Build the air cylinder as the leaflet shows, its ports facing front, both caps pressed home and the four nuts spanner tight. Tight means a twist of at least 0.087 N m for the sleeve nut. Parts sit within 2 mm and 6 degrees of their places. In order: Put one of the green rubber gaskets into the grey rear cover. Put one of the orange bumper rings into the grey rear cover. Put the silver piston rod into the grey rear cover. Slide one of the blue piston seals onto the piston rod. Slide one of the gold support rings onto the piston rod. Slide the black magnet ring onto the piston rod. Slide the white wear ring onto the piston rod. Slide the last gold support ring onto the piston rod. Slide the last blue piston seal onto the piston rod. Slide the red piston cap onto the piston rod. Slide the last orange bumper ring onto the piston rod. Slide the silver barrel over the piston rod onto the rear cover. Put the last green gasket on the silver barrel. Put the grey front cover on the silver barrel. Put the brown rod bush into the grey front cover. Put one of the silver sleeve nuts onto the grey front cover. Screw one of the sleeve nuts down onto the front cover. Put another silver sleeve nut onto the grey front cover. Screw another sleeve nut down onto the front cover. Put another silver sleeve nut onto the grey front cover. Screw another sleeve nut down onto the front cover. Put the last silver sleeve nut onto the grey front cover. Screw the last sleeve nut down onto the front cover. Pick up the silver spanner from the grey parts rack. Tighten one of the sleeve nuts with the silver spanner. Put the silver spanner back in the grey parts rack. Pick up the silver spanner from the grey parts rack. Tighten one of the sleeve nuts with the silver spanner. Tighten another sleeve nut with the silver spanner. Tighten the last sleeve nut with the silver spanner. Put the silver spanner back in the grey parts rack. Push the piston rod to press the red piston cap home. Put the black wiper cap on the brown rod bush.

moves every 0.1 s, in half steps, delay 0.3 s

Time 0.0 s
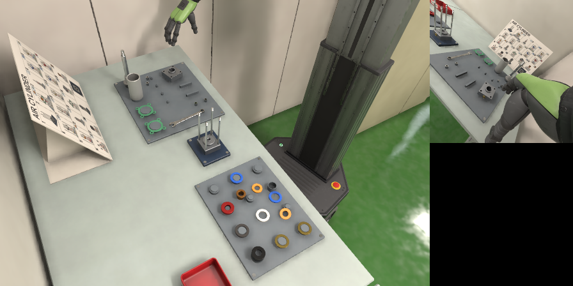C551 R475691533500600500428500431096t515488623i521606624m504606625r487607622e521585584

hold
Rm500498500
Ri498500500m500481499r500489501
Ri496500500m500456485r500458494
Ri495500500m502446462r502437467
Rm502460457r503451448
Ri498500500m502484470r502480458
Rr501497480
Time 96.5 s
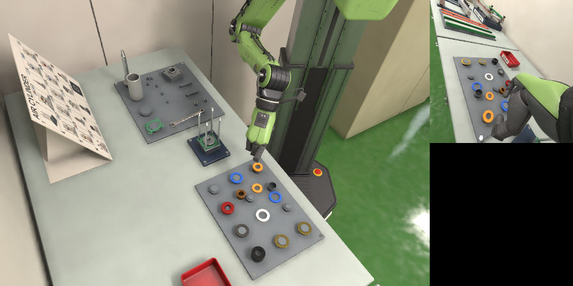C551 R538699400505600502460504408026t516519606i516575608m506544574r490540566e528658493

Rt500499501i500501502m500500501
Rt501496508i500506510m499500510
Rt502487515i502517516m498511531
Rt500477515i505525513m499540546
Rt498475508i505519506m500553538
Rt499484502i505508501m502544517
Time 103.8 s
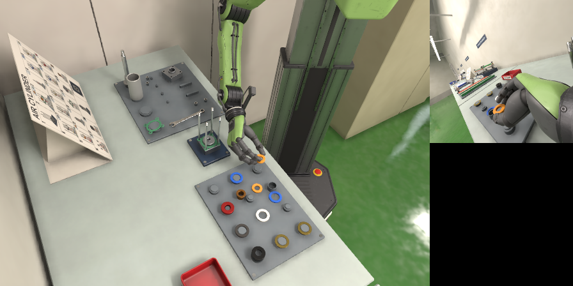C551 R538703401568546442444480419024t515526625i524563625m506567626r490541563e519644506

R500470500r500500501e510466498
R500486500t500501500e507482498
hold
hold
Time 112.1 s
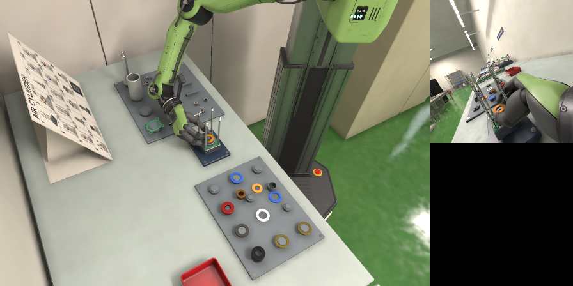C551 R498709423585546474481479404023t515527625i524563625m506567626r490540564e488639493

R500500500
R499502501
hold
hold
hold
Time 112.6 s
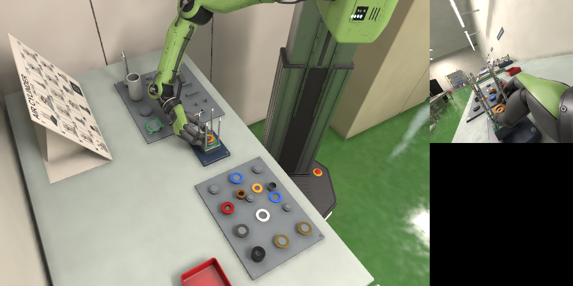C551 R498709423585546474481479404023t515526625i524563625m506567626r490540564e488639493

Rm500499500
Rm500500501
Rt500498500i500502500m500502500
Rt500497500i500503500m500503499
Rt500495500i500504500m500503499
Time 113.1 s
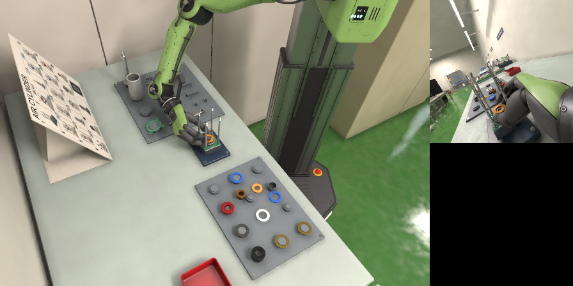C551 R498709423585546473481479404024t515526625i524563625m506567626r490540564e488639493

hold
Rt500495500
Rt500495500
Rt500494501
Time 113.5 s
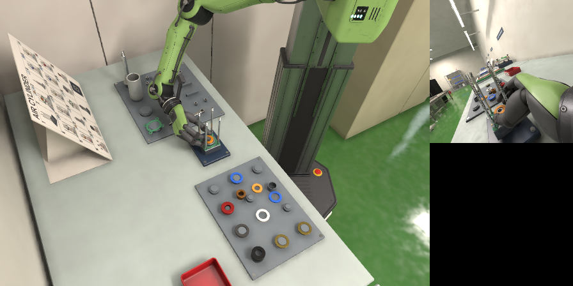C551 R498709423585546473481479404029t515525624i524567625m506570625r490540564e488639493

Rm500501501
Rt501494501m500502501
Rt501493501
hold
Rt501492501
R501500501m500502500
R497498503t501492501
R495498506t501491501
R492498506
R492498506t502493501m500499500
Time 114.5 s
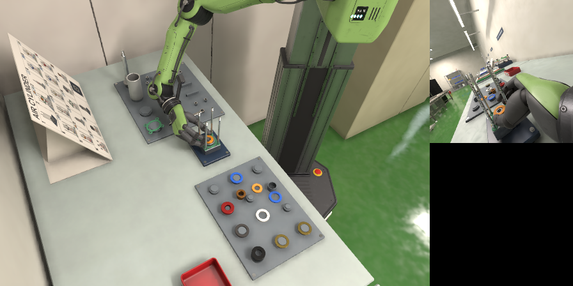C551 R497709423585546473481479404031t514523624i524567625m506571625r490540564e488639493

R493498505t501499500i500501500
R496498502t500505500i500502501r500500501
R497498500t499507499
Ri500502500r500500501
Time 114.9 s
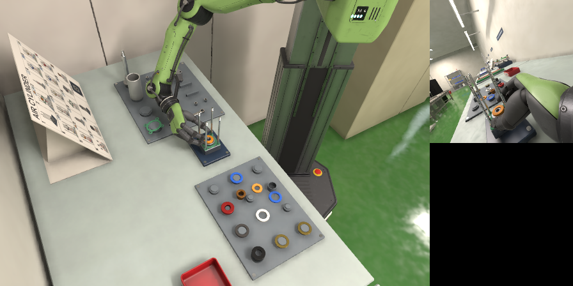C551 R496709424585546473481479404038t516516625i524568625m506571626r490540564e488639493

hold
R500500500
hold
R500496500
R500486500e500486500
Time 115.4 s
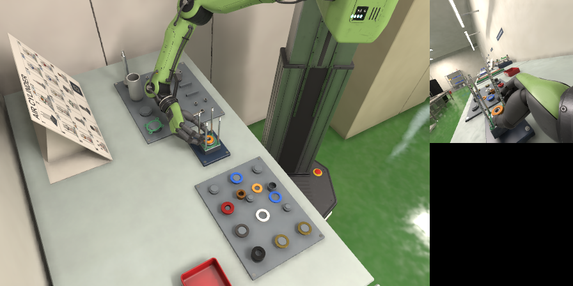C551 R495709424585546474481479404033t515523624i524570625m506571626r490540566e488639493

R500474500e500472500
R501460501e499460499
R501448501e497450497
R501440501e496446496
R503444500e497448497
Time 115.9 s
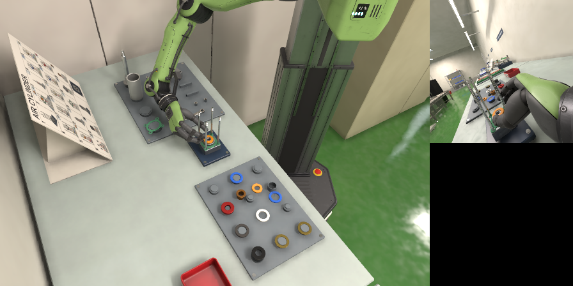C551 R495705424585546474481479404033t515523624i524570625m506571626r490540566e488634493

R503448500e499452499
R501450501e500454500
R501450501e500454500
R501450501e500454500
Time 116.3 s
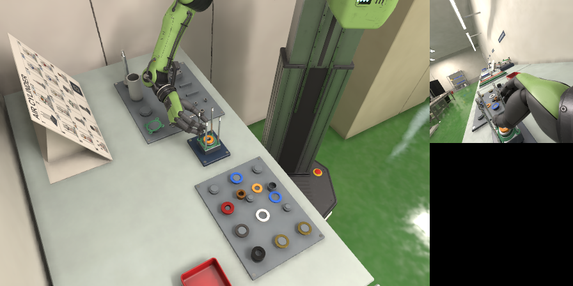C551 R495694424586545475483479404033t515523624i524570625m506571626r490540566e487623492

R501450501e499452499
R501450501e499452499
R501452501e500452500
R501458501e501456501
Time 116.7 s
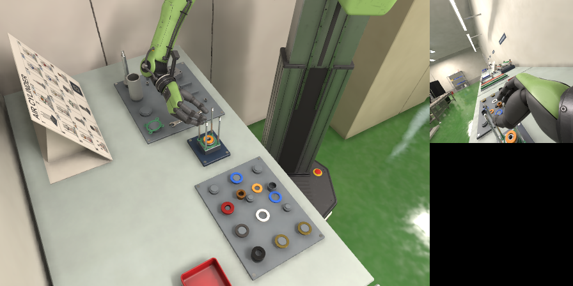C551 R495684424586545475482479404033t515523624i524570625m506571626r490540566e487613492

R501472501e503466503
R501488501
hold
hold
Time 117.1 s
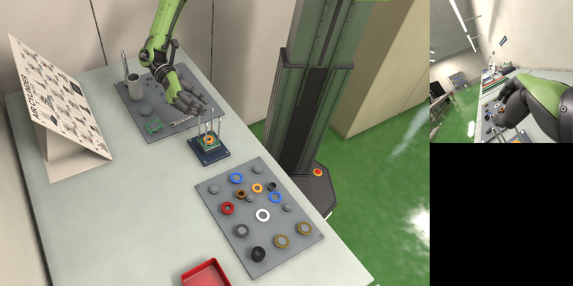C551 R495676424585545474482479404033t515523624i524570625m506571626r490540566e488606492

hold
R501498499
R501498496
R499496483499498507500
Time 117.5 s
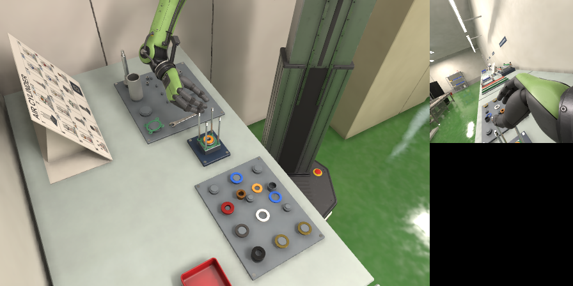C551 R495674424585545474481479404033t515523624i524570625m506571626r490540566e488605493

R495492466496498513500
R493488445495496520500
R490486427494498527500i500501500
R490486416492500533500
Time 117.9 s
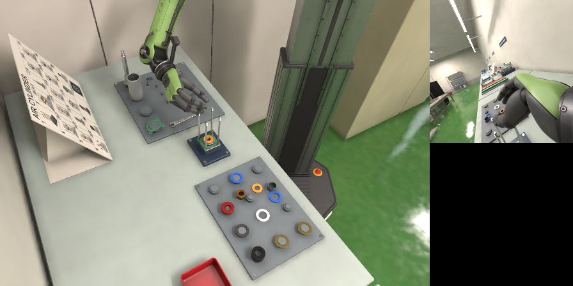C551 R495674422584548474483478404033t515523624i524570625m506571626r490540566e487603491

R490488413492502536500t500499500m500501500
R490490416494504537500
R491492420494508537500
R499500426496512534500
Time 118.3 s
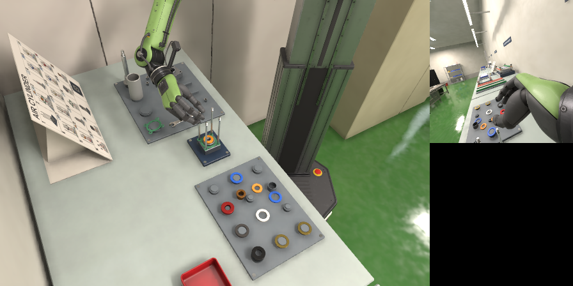C551 R492672407573562473489471405033t515523624i524571625m506571626r490540566e483599485

R508506437499516531500i500501500
R516506447502516528500
R522502455503516527500
R525500460504516525500
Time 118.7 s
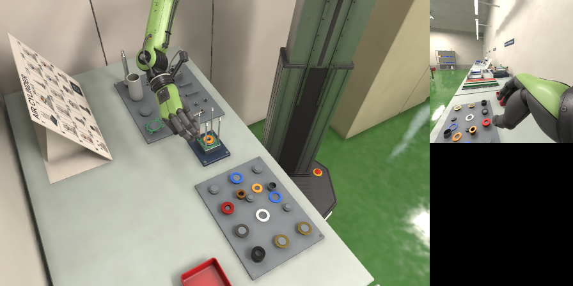C551 R491671391553578467492466406035t515522624i524571625m506572626r490540566e481597481

R524498468504516525500t500499500m500501500
R518494474504516525500
R510492480507518525500
R496492486509520526500
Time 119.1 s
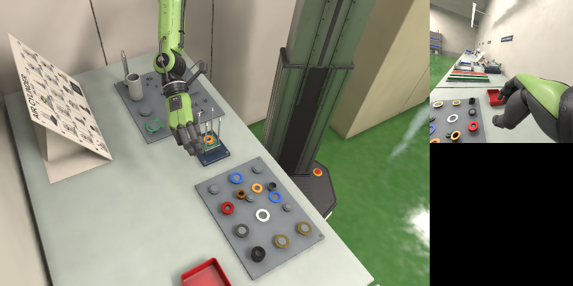C551 R494672381534587464488466407035t515522624i524572625m506572626r490540566e482598480

R484494491510520528500t500499500i500501500
R467496495510522528500
R455496497511524526500
R449498497510528522500
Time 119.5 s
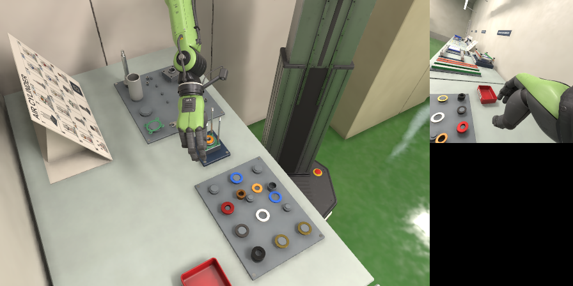C551 R494671378512593466482468407036t515521624i524572625m506573626r490540566e482599480

R452498494507532517500m500501500
R463502491502534510500
R476504484500536503500t500499500
R494506476498536496500
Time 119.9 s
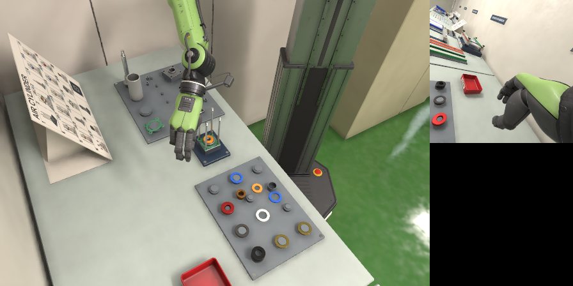C551 R484670377490596472470470409037t515521624i524573625m506573626r490540566e483602479

R507504468498536493500i500501500
R519500458498536487500
R524496449498534485500m500501500
R518492447502534486500
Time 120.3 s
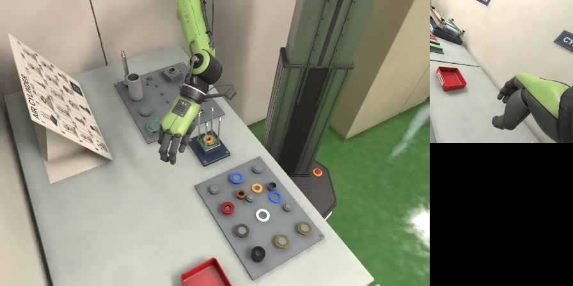C551 R480672374483596476448470420038t515520624i524573625m506574626r490540566e492616476

R506490446506534487500t500499500
R496496453512532487500
R489504461516530488500i500501500
R488508468518526486500
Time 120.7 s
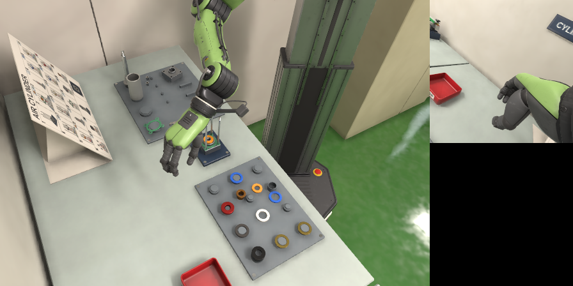C551 R484671364488597480427478436039t515520624i524574625m506575626r490540566e504630461

R491506471518522486500
R493502478515518489500
R495498485510512492500
R498500493504506496500
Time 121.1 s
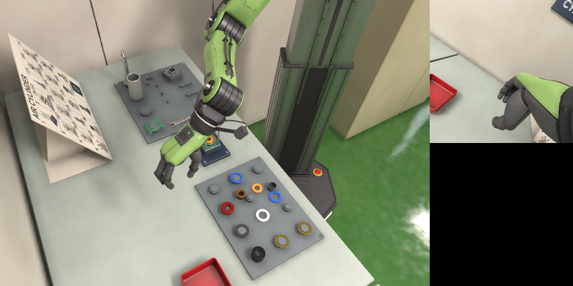C551 R483672357494599492414491449041t515519624i524575625m506575626r490540566e510632448

hold
R499498501
hold
hold
